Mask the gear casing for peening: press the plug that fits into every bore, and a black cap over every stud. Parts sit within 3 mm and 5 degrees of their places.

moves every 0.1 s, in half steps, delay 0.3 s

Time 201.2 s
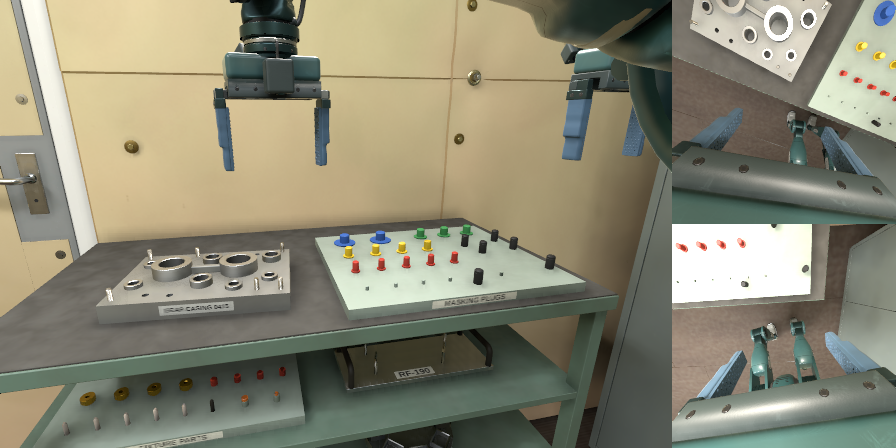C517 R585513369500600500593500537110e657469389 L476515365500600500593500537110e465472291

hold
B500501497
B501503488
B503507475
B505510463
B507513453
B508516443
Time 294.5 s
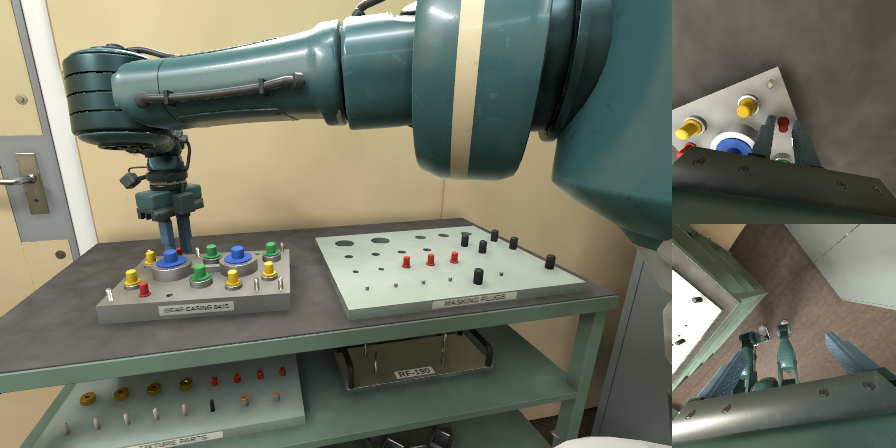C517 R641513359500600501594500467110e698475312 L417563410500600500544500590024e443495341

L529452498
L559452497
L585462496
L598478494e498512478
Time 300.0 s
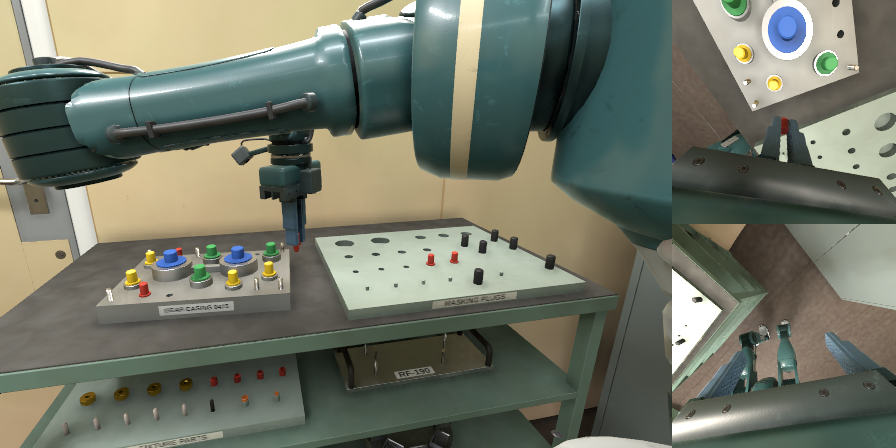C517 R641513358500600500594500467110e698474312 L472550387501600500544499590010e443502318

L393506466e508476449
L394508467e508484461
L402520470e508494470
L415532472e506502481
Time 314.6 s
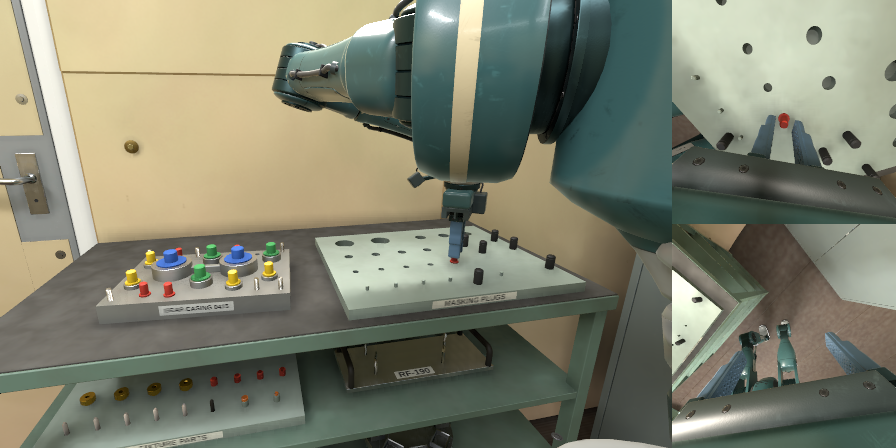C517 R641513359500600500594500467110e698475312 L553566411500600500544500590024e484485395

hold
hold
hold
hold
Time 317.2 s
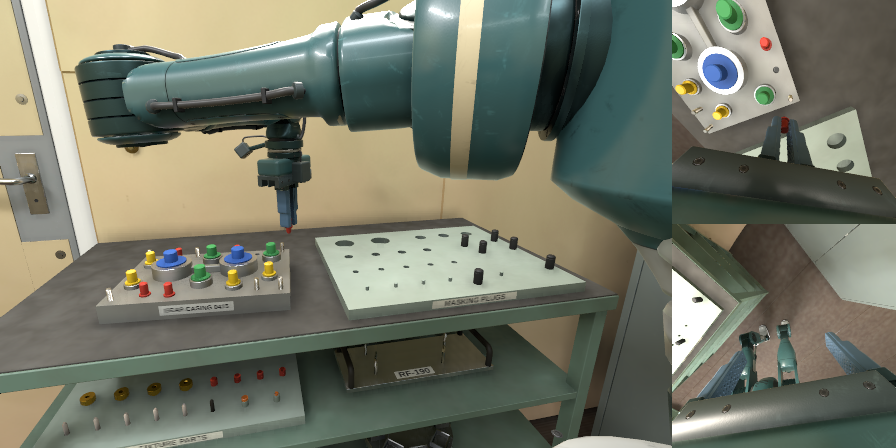C517 R641513359500600501594500467110e698474312 L466550414500600500544500590010e443496342

L487516502
hold
hold
hold
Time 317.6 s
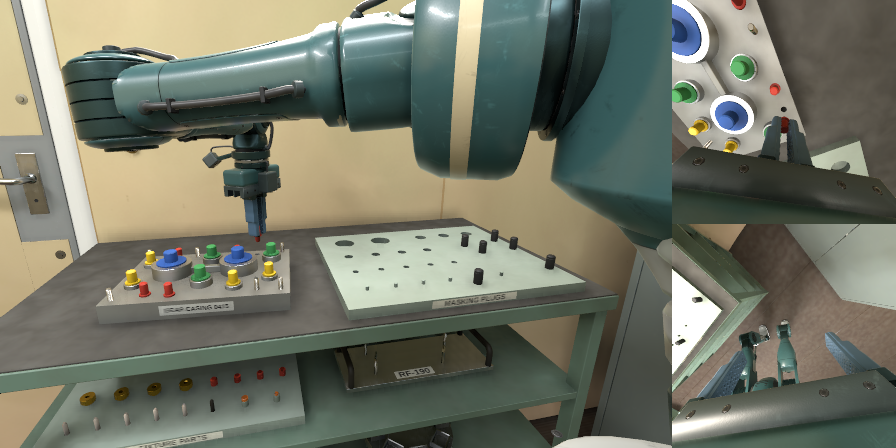C517 R641513359500600501594500467110e698474312 L455556415500600500544500590010e443496341

L503518499
L503536499
L500538500
L500530500
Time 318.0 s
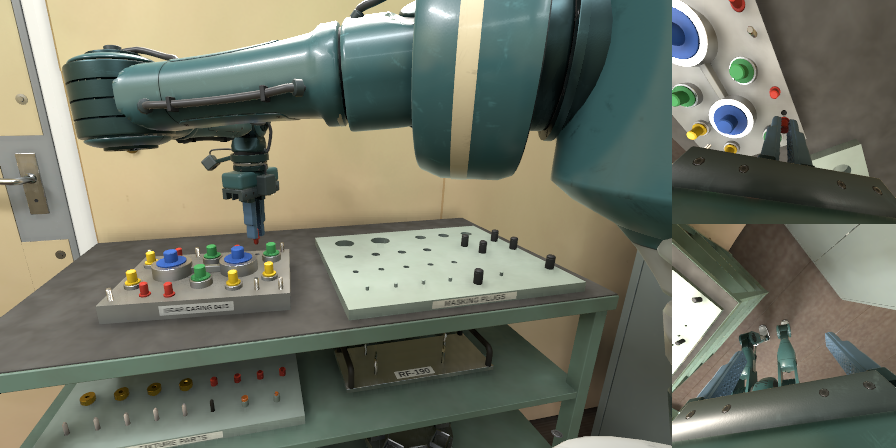C517 R641513359500600501594500467110e698474312 L455557415500600500544500590010e443496341

L500528500
L500526500
L500526500
L500528500
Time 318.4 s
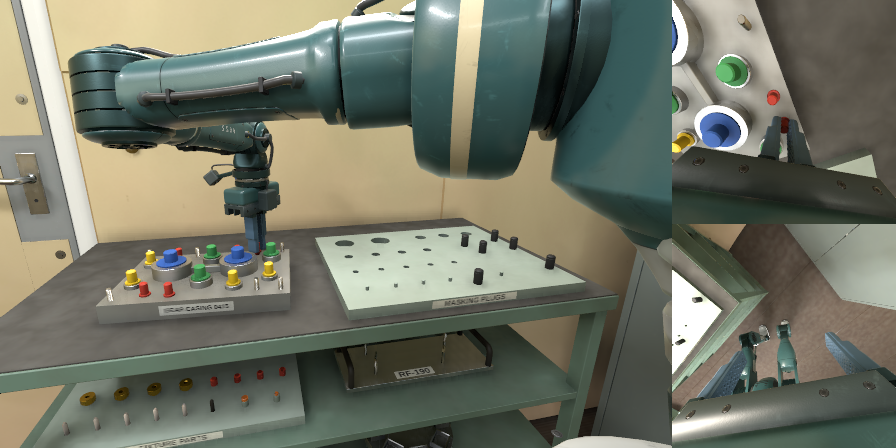C517 R641513358500600501594500467110e698474312 L455564415499600500544500590010e443495342

L500512500e500506500
L500498500e499512493
L500494500e499504497
Le500496500
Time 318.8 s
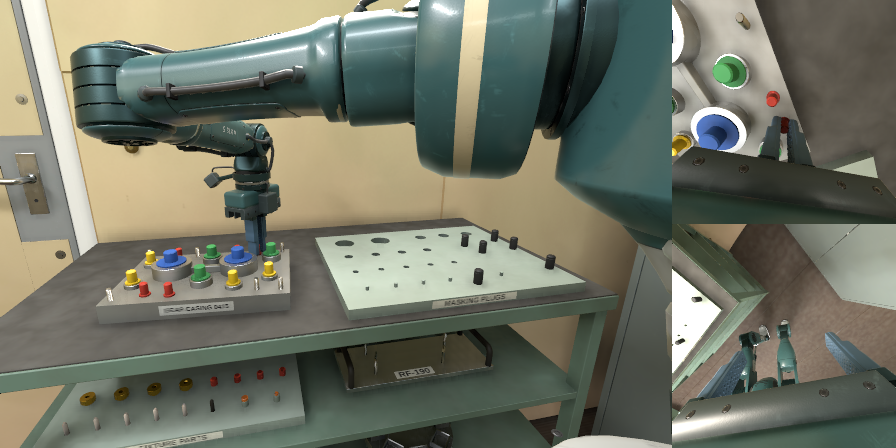C517 R641513358500600501594500467110e698475312 L455564415499600500544500590010e443495342

hold
L502494501
L502494501500500500514
hold
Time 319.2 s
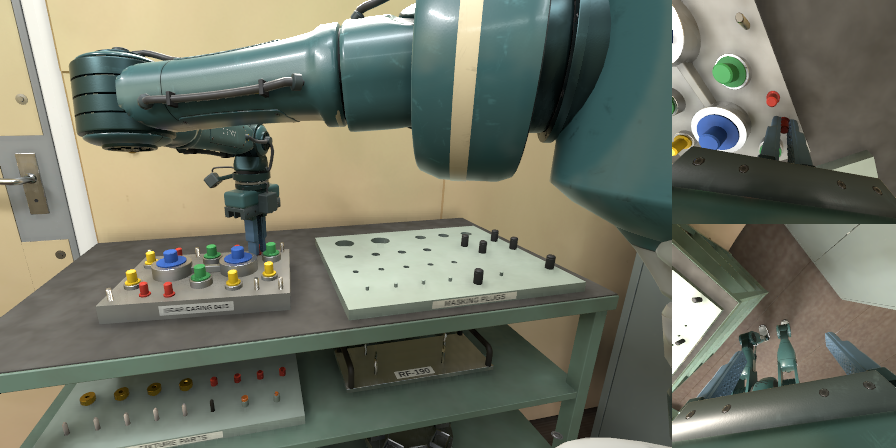C517 R641513359500600501594500467110e698474312 L455564415499600500544500590010e443496342

hold
hold
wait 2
L498500499
L499482497
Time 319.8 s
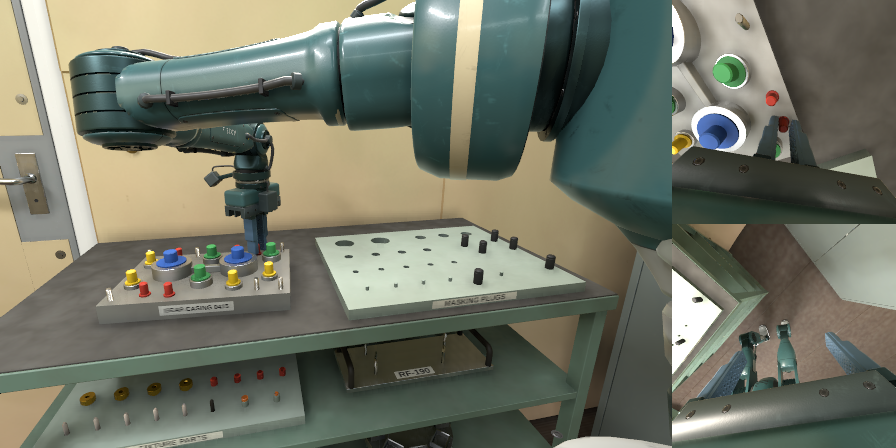C517 R641513358500600501594500467110e698474312 L455563415499600500544500590024e443495342

L506464497
L534456489
L565460482
L588474474e500504500
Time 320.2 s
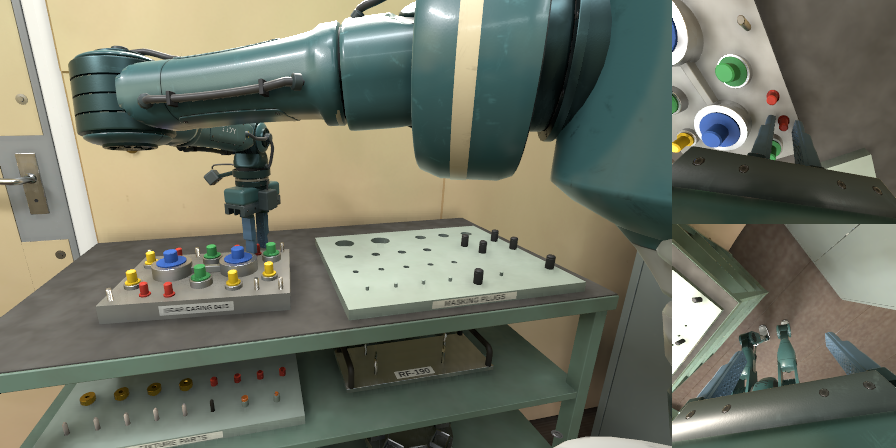C517 R641513359500600501594500467110e698474312 L455561415499600500544500590024e443496341

L600488470498500499503e502504508
L605498470
L606500471
L606502468
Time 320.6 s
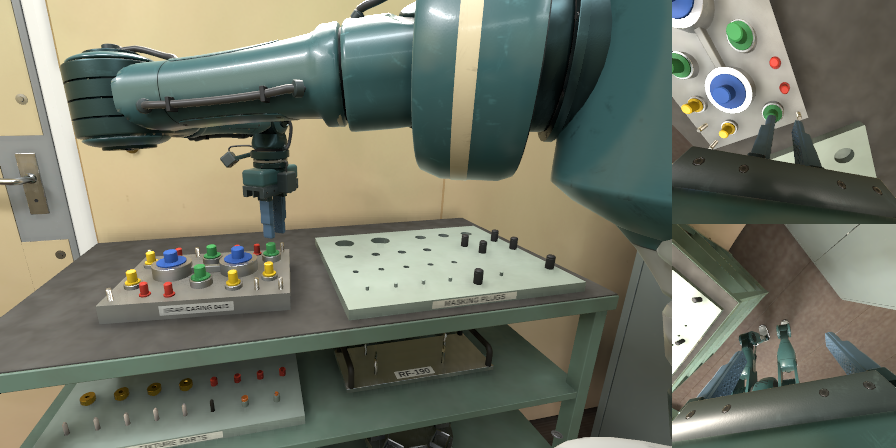C517 R641513358500600500594500467110e698475312 L470554411499600500544500590024e443496341

L606500468
L607500469
L606500471
L606500471
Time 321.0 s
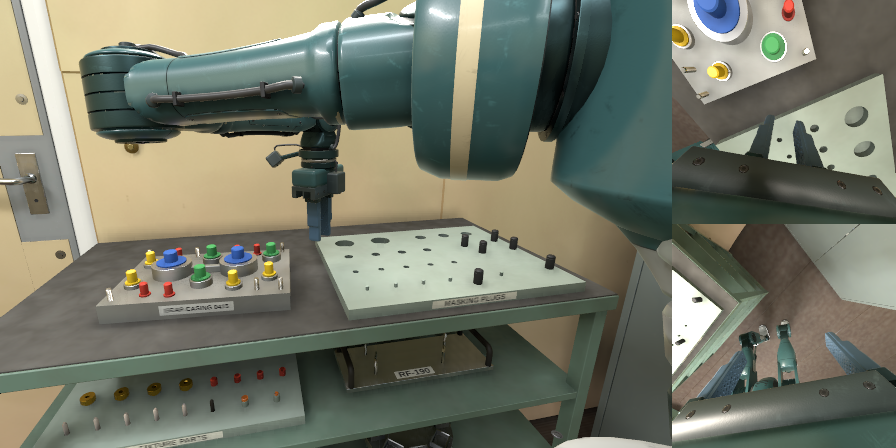C517 R641513359500600501594500467110e698474312 L493553404499600500544500590027e445493349

L605500470e543472578
L605500470e553468585
L602500471e566466586
L606502468
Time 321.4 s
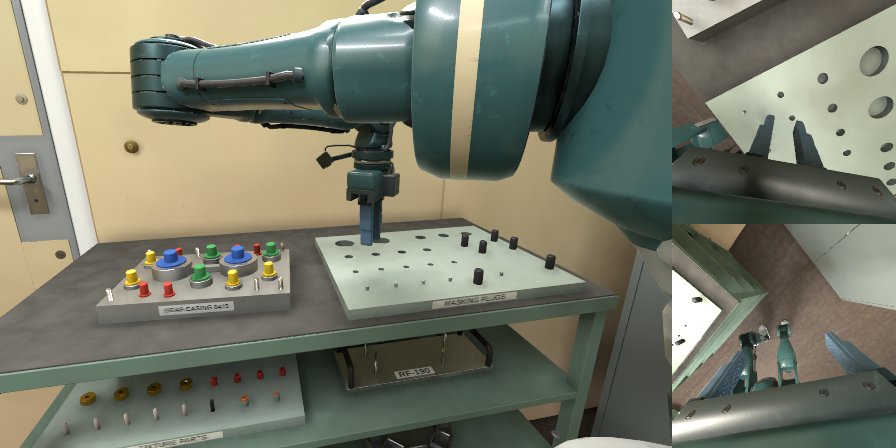C517 R641513359500600501594500467110e698474312 L516553398499600500544500590027e452487365

L604500472
L598506473
L586516475
L560524484
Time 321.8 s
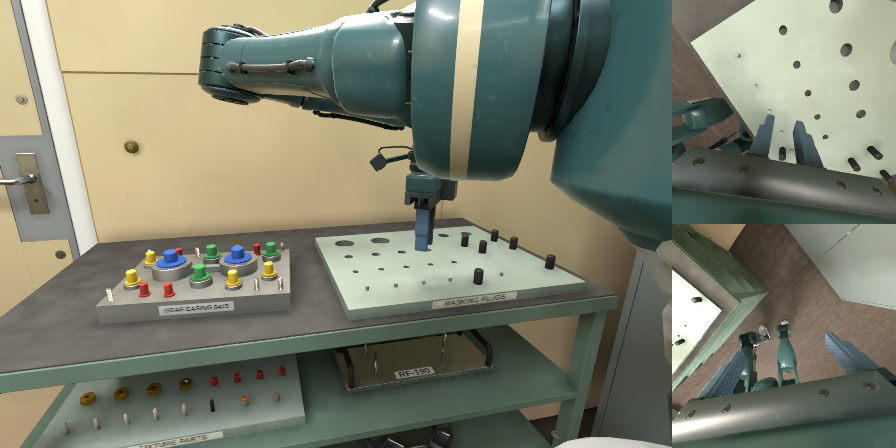C517 R641513359500600500594500467110e698475312 L539554392499600500544500590027e469481385

L534524492501500498500
L515516497
hold
hold
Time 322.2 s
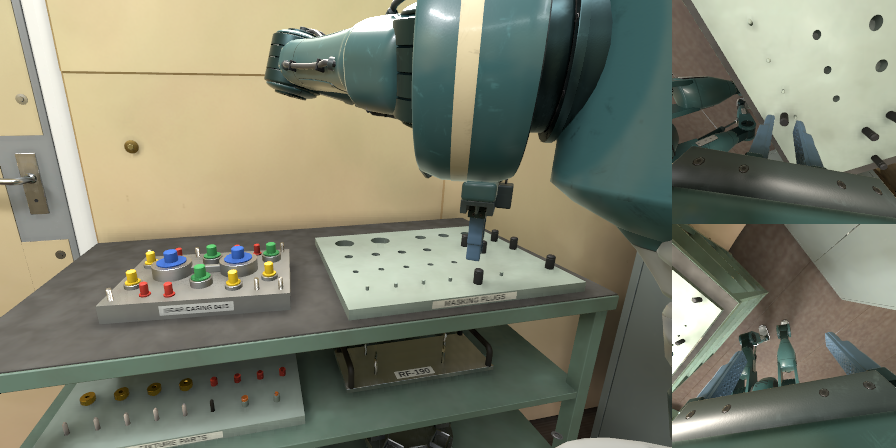C517 R641513359500600501594500467110e698475312 L555557388499600500544500590027e484482394

hold
L497514501e502498501
L497530501
L499532502
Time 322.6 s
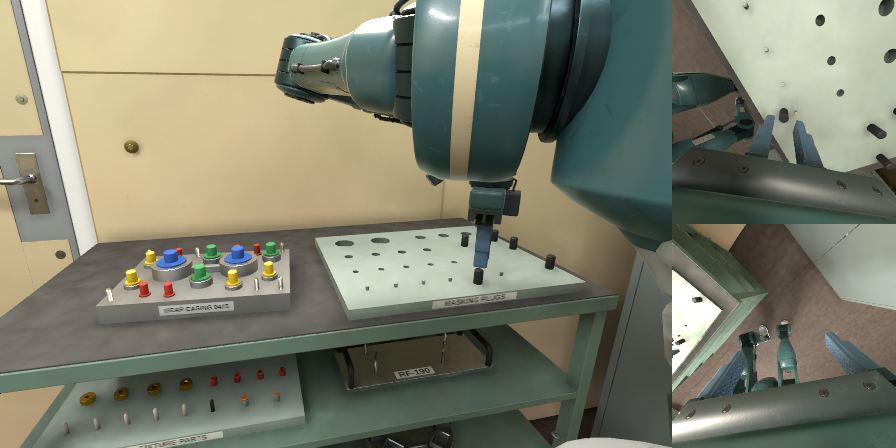C517 R641513359500600501594500467110e698475312 L556559387500600500544500590027e484482395

L500528500500500500483
L500518500
L500508500
hold
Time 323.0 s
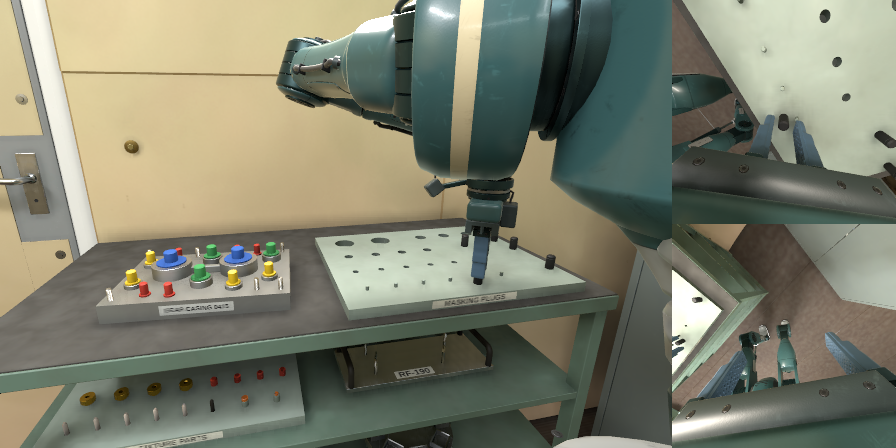C517 R641513359500600501594500467110e698474312 L555565388500600500544500590027e485484395

hold
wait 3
L500484500
L494464499
L472446496
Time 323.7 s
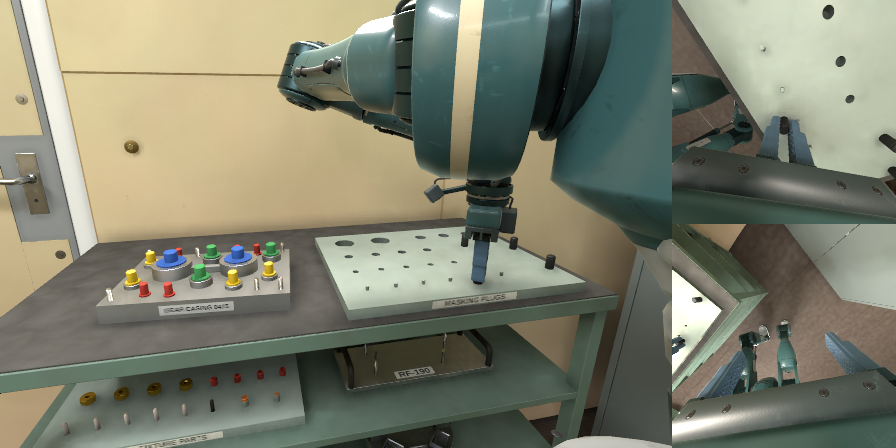C517 R641513359500600501594500467110e698474312 L555566387500600500544500590013e486484396

L444442493
L418454490500498500500
L403470489
L396484489500498500500
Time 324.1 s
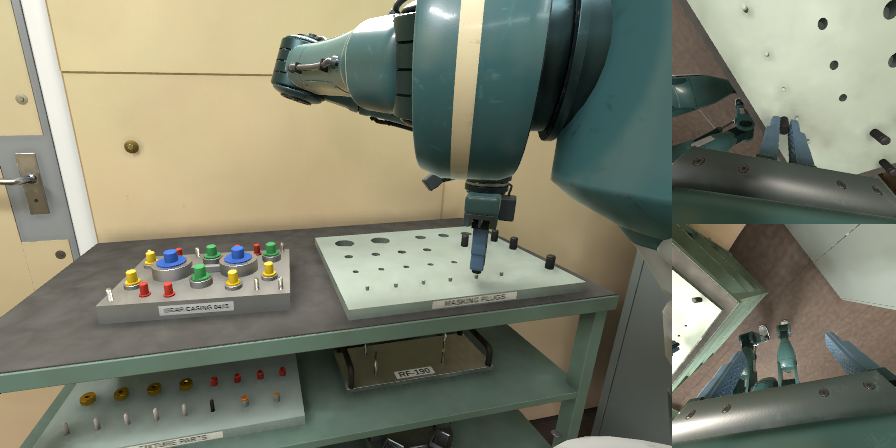C517 R641513359500600501594500467110e698474312 L551557387500600501544499590013e477481390

L394492488
L392498487499498502500
L392502487
L394502488499498502500e447556359
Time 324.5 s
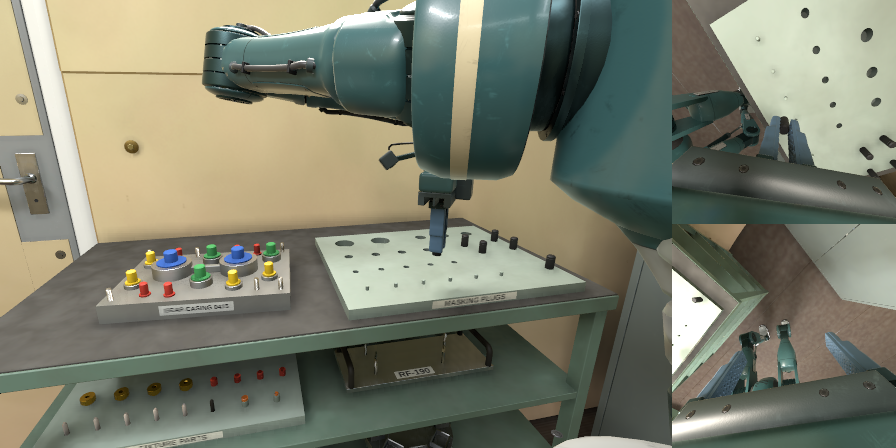C517 R641513359500600501594500467110e698474312 L530551384501600501543499590013e454486369

L392502487e466558358
L391502489501498503500e483552364
L391502489501496503500e497538376
L391500489e507528391
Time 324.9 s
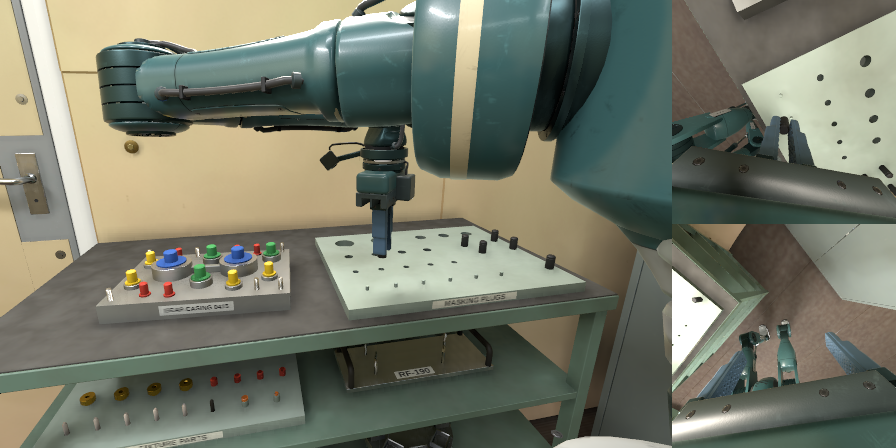C517 R641513358500600500594500467110e698475312 L508551381501600500542499591013e443498338

L390500488499498502500e513522404
L390502488499498502500
L391502489499498502500e511486433
L390500491499498502500e508476449
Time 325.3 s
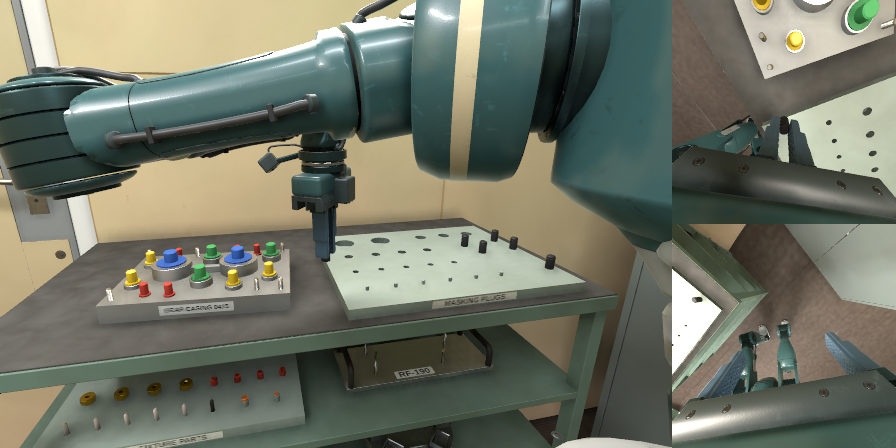C517 R641513359500600500594500467110e698474312 L485551378501600500540499592013e444505313

L390500491e509488459
L391500489501498503500e510498466
L392500487e507498479
L391500489499498502500e503496486
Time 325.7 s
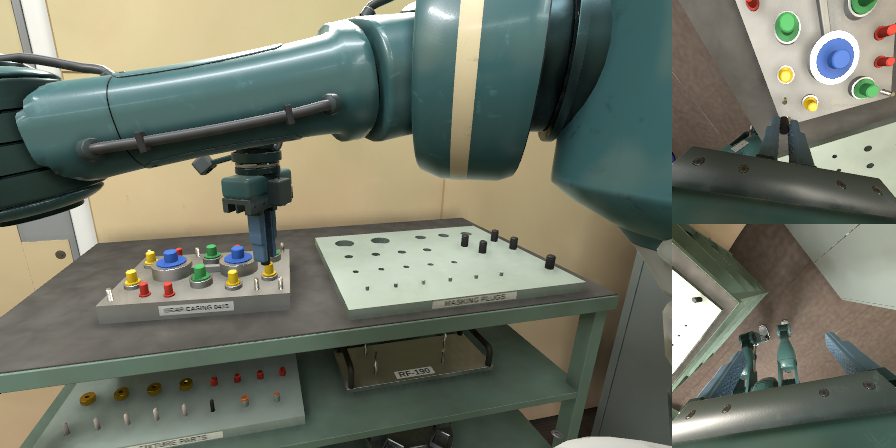C517 R641513359500600501594500467110e698474312 L461551375501600500539500592013e446502301

L391500489500496500500e500492496
L391500489e498496503
L394502488e495496513
L399504491501498503500e493492517
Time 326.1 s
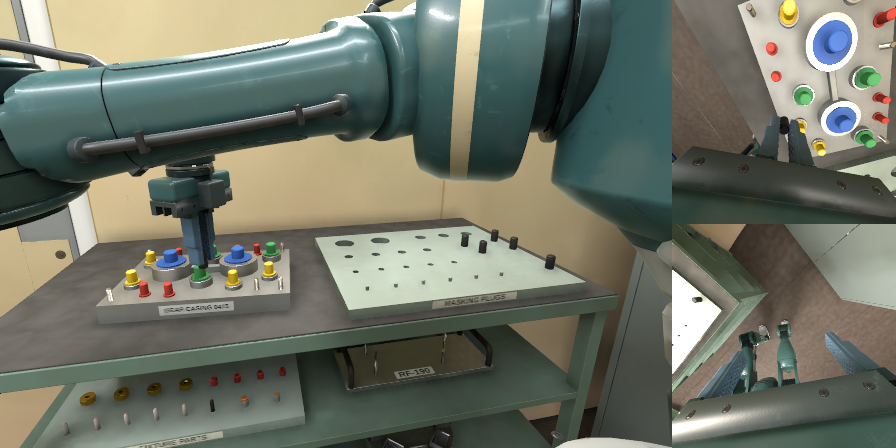C517 R641513359500600501594500467110e698474312 L438551372501600500537500593013e447502298

L410508492e492496523
L437516494499498502500
L463520497
L482514499
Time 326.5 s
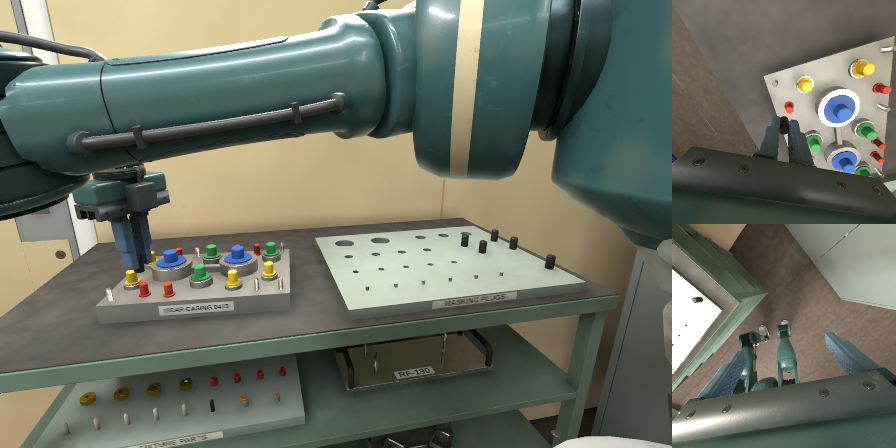C517 R641513359500600501594500467110e698474312 L416552369501600500536499593013e446501301

hold
hold
hold
L502508501
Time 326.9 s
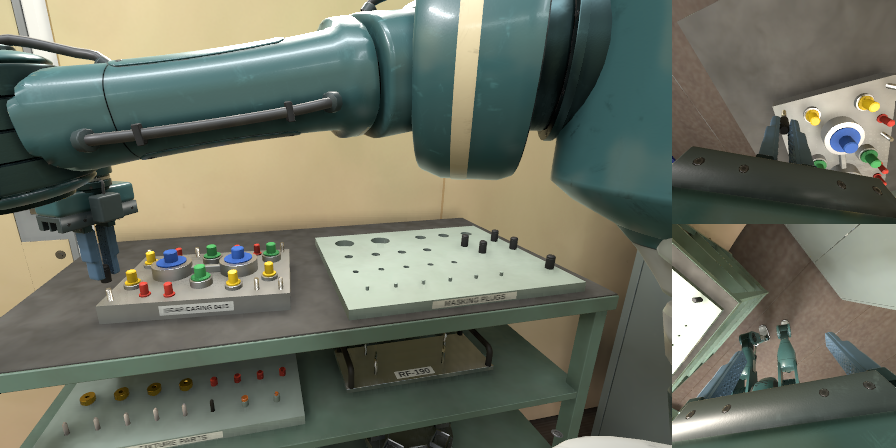C517 R641513359500600501594500467110e698474312 L409555368501600500535500594013e445501303

L502518501
L500526500
L500530500500500500493
L500528500500500500493
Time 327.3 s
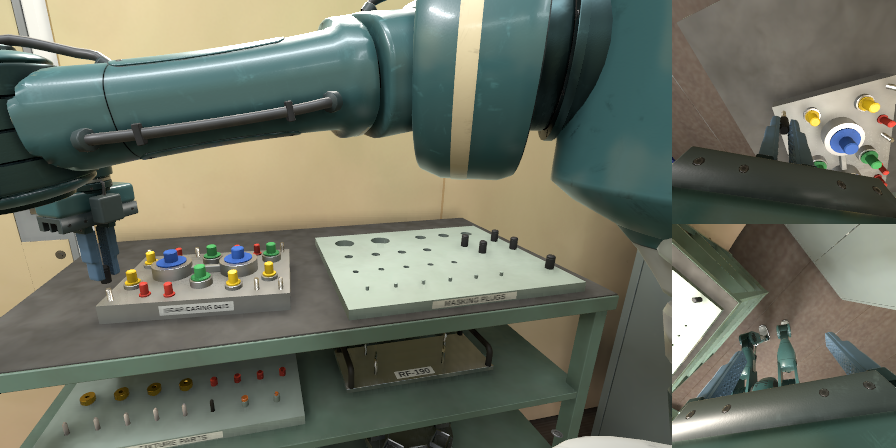C517 R641513359500600501594500467110e698474312 L409556368500600500535500594013e445501303

L499522502500500500493
L502514501
L502510501
L500514500e502514501
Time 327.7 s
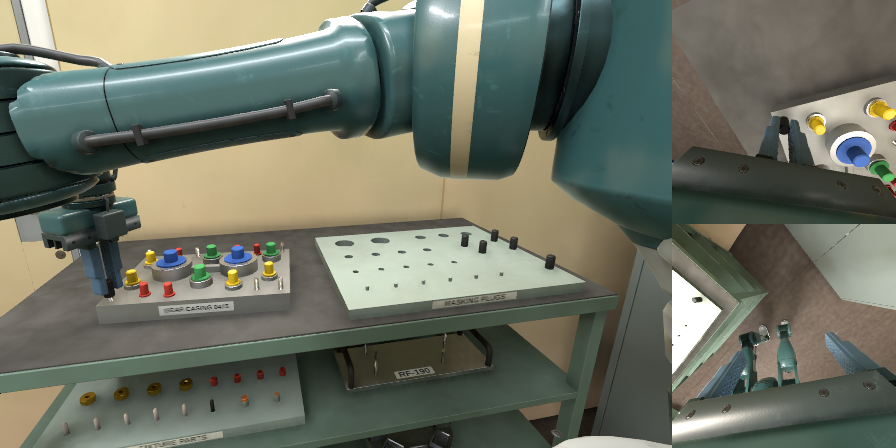C517 R641513359500600501594500467110e698474312 L409562368500600499535500594013e445502303

L500516500e502512501
L500506500
L502498501
L502494501
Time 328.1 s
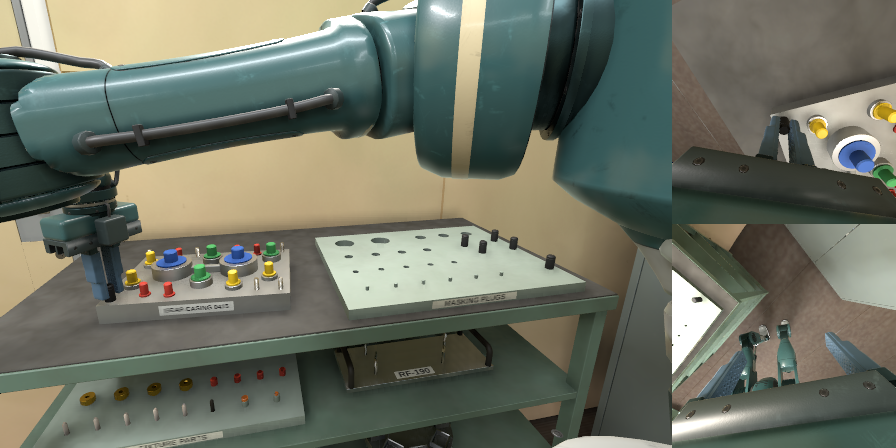C517 R641513358500600501594500467110e698474312 L409563368500600500535500594013e446504303

hold
hold
L501494503500500500514
hold
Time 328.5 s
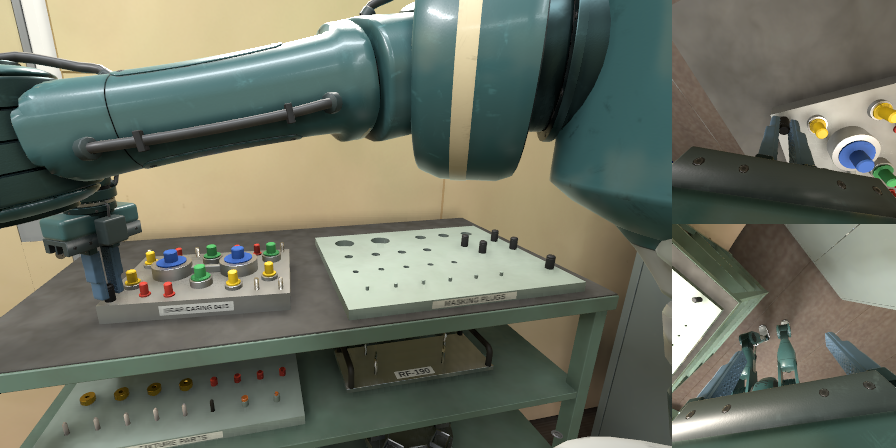C517 R640513359500600500594500467110e698474312 L409563368500600500535500594013e446503303

hold
L499502497
L499492497
L501474498
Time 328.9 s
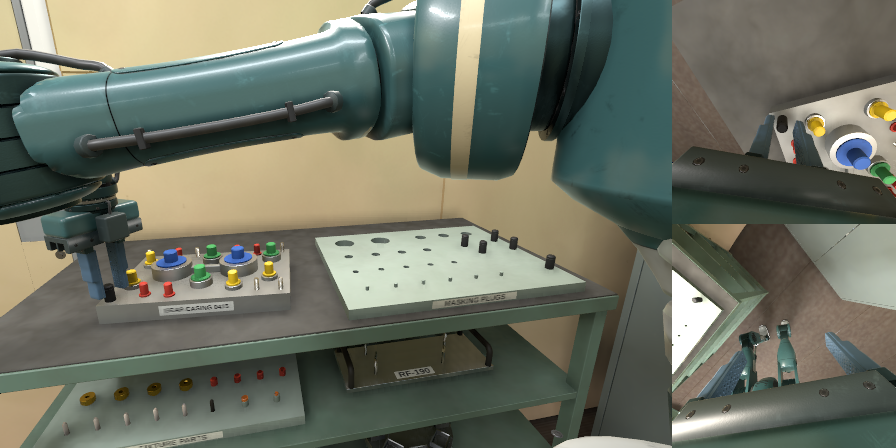C517 R641513359500600501594500467110e698474312 L409562369500600500535500594027e446503303

L517458507
L543452518e500494496
L569460528e500502500
L586476535
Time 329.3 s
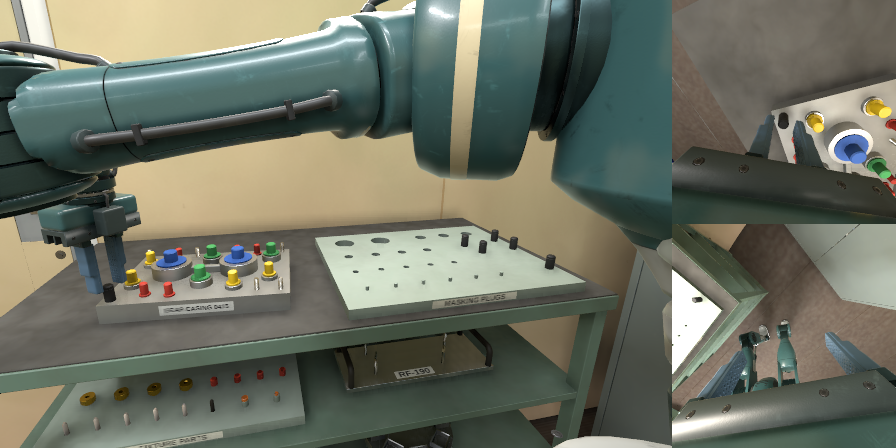C517 R641513359500600501594500467110e698474312 L410557369500600500535500594027e445501303

L597490539
L600498539e496502516
L600500539e494506527
L599500540e492502530
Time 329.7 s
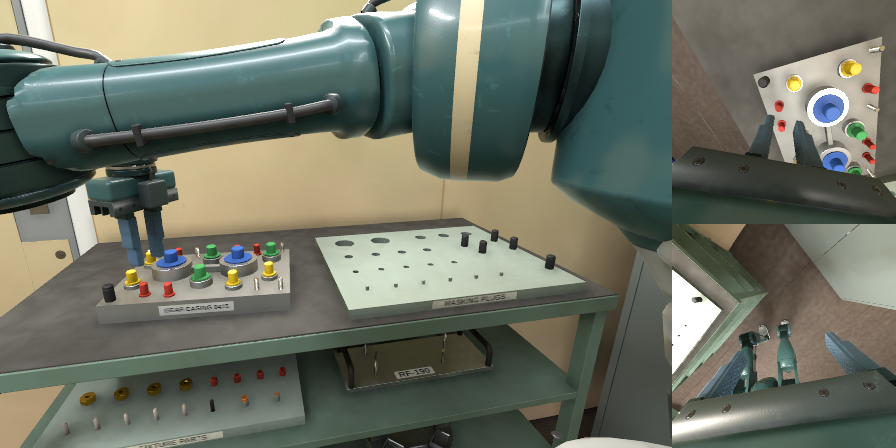C517 R641513359500600500594500467110e698474312 L428551376500600500535500594027e445501304

L599500540e491498541
L599500540e490496550
L599500540e491494557
L599500540e492488567
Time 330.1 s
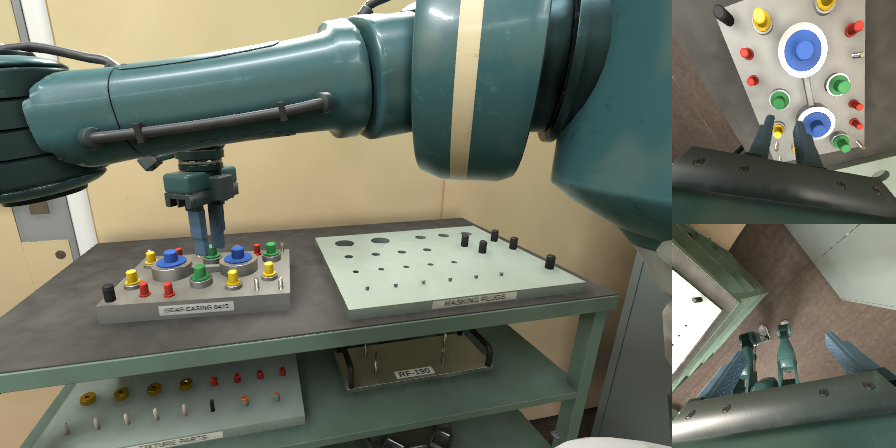C517 R641513359500600501594500467110e698474312 L449551385500600500535500594027e443501311

L600500539e495488573
L600500539
L599498540
L597500539
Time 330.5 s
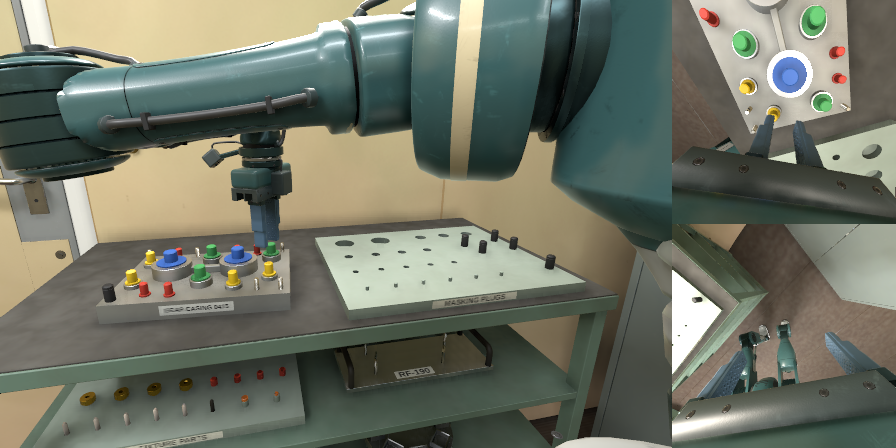C517 R641513359500600501594500467110e698474312 L470551394500600500535501594027e442499325

L599500540
L600500539
L598500538
L597500539
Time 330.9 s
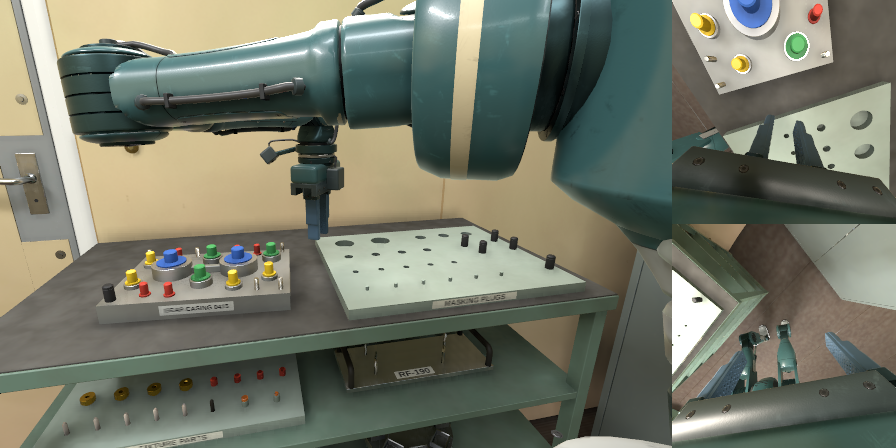C517 R641513359500600501594500467110e698474312 L492551403500600500535500594027e444493346

L599498540
L601498541e563472591
L599500540
L597498539
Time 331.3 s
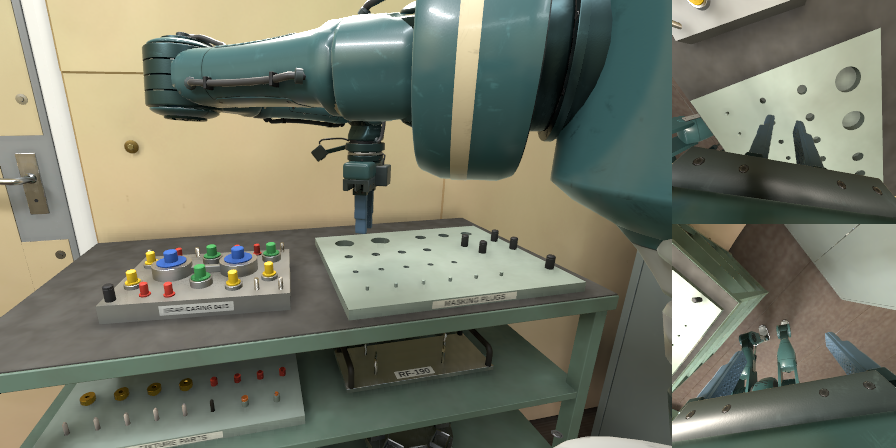C517 R641513359500600501594500467110e698474312 L513551412500600500535500594027e453487368

L600500539
L599500540
L599502540
L597504539
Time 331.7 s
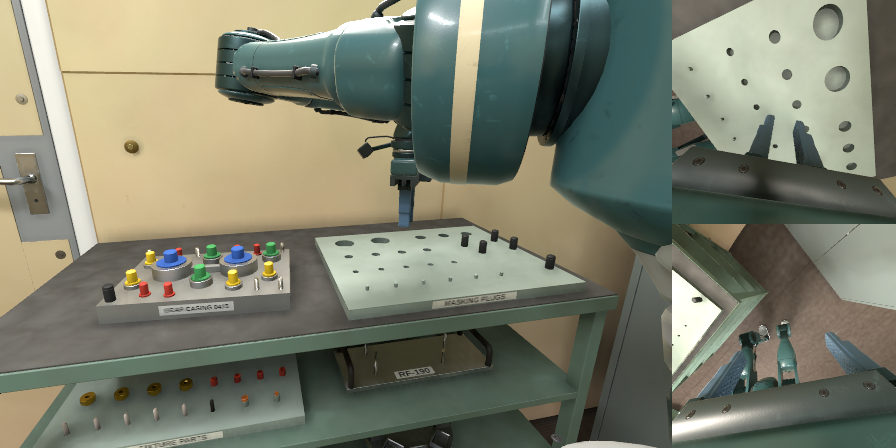C517 R641513359500600501594500467110e698475312 L535551421500600500535500594027e470483385

L594512537
L585522532
L564530525
L538532517
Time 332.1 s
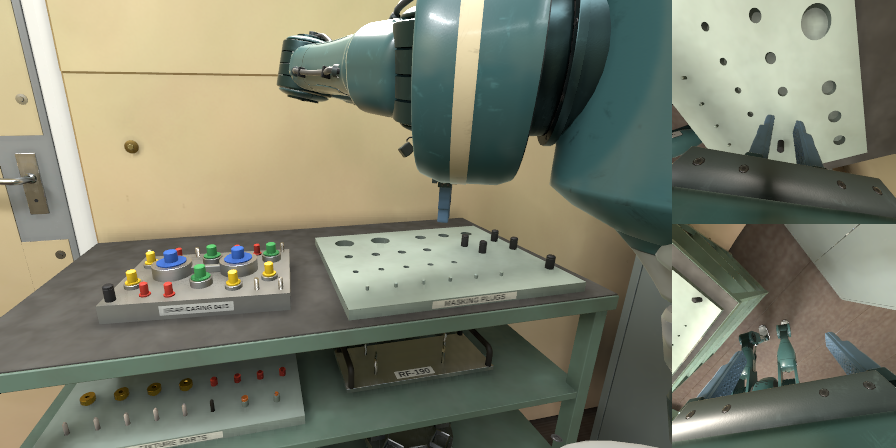C517 R641513359500600501594500467110e698475312 L556552429500600500535500594027e490482397

L516526509
hold
hold
hold
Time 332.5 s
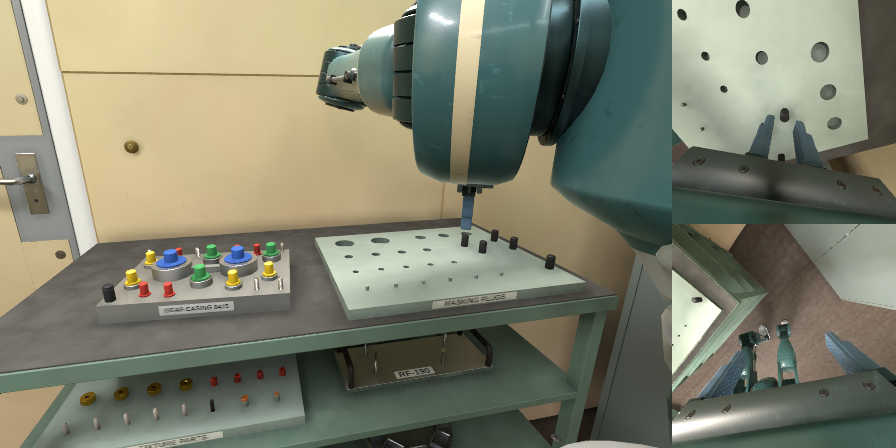C517 R641513359500600501594500467110e698475312 L565558433500600500535500594027e500486401

L499500502
L499502502
L500516500
L498530499
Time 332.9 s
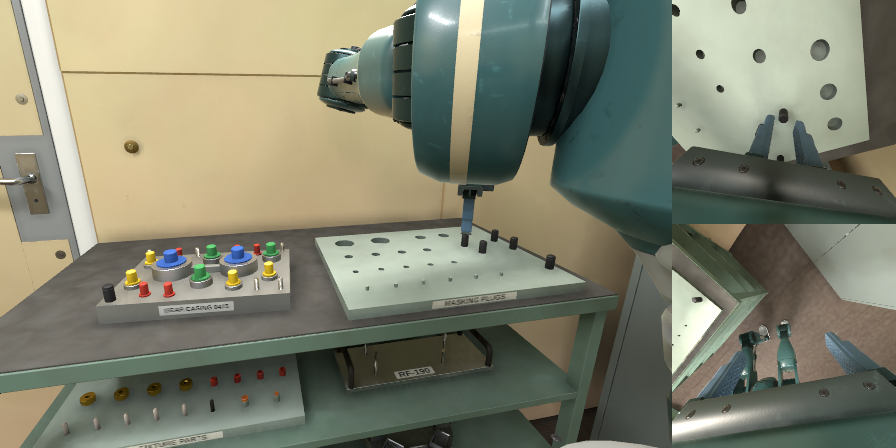C517 R641513359500600501594500467110e698475312 L565558434500600500535500594027e500486401

L498534499
L498528499500500500483
L500518500
L500508500
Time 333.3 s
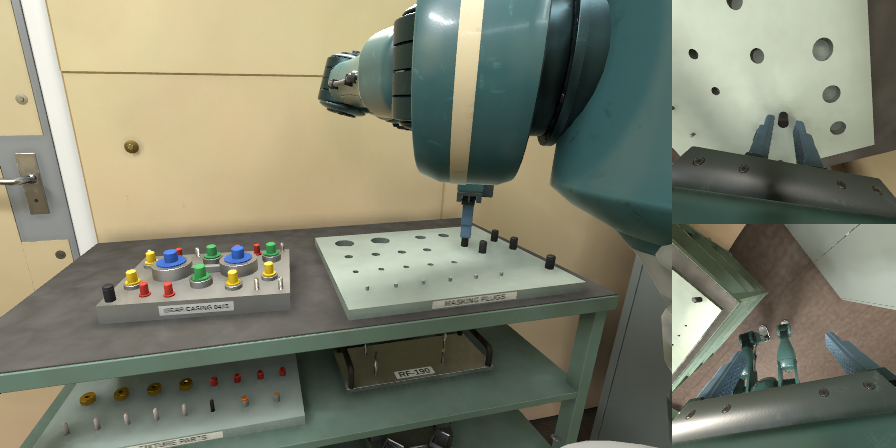C517 R641513359500600501594500467110e698475312 L565563434500600500535500594027e501488401

Le500496500
hold
hold
hold
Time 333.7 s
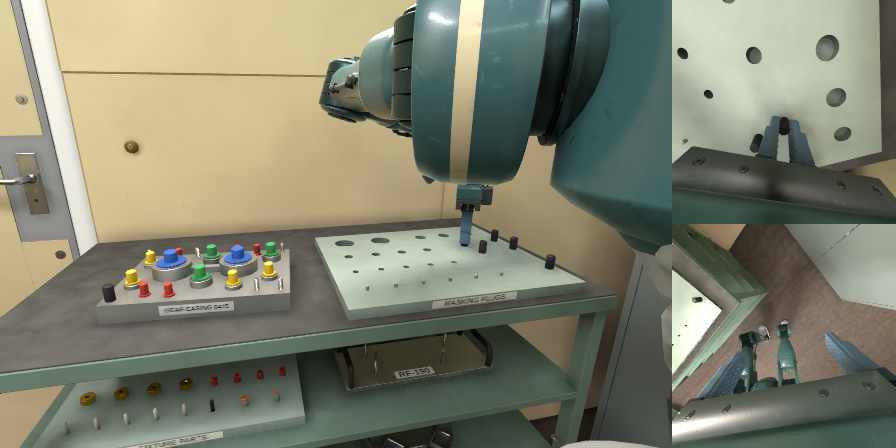C517 R641513359500600501594500467110e698475312 L565566433500600500535500594013e501489401

hold
hold
L500482500
L496462500
L471444495
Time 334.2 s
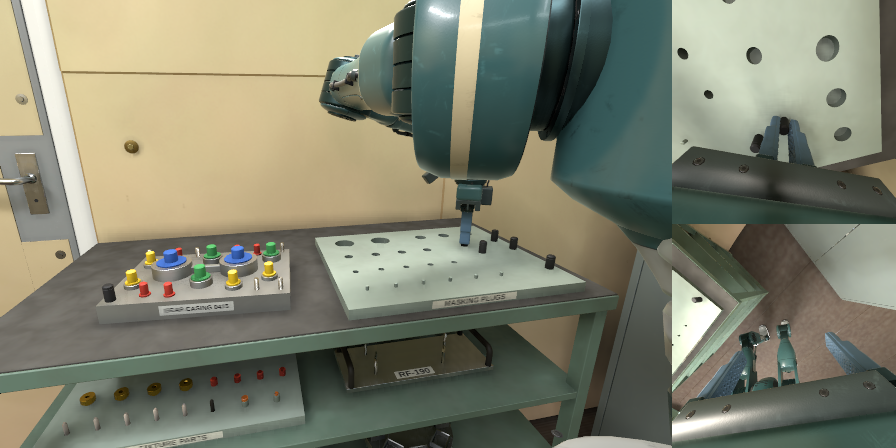C517 R641513359500600501594500467110e698474312 L565566433500600500535500594013e501489401

L440442491
L415452488
L401470488
L394484488e411492454
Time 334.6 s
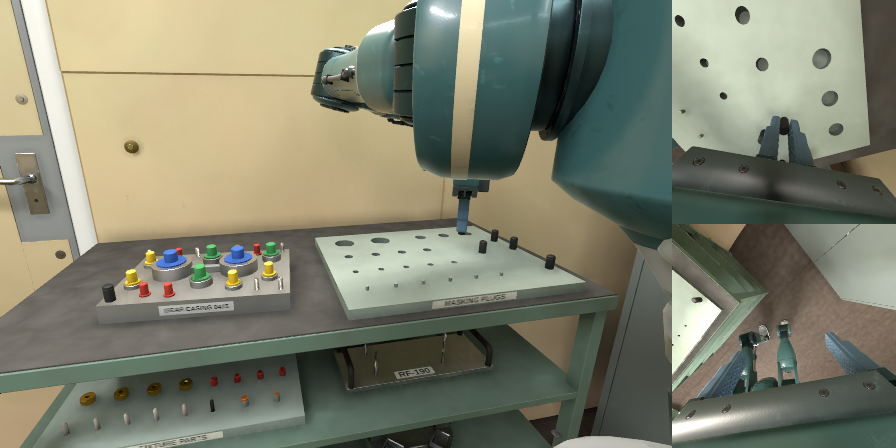C517 R641513359500600501594500467110e698474312 L559556432500600500535500594013e494484399

L391494486e416498450
L390498483e418504442
L391500486e423508438
L391500486
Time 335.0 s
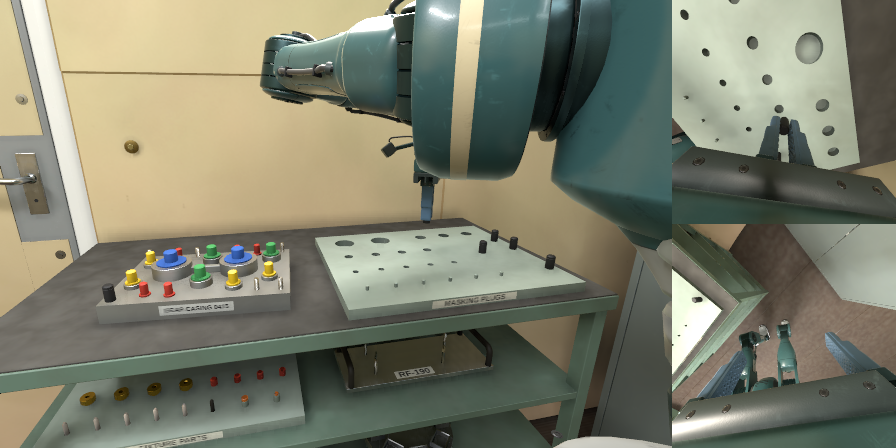C517 R641513359500600501594500467110e698474312 L536551429500600500535499594013e474482389

L392500487
L392502484
L392500484
L391500486
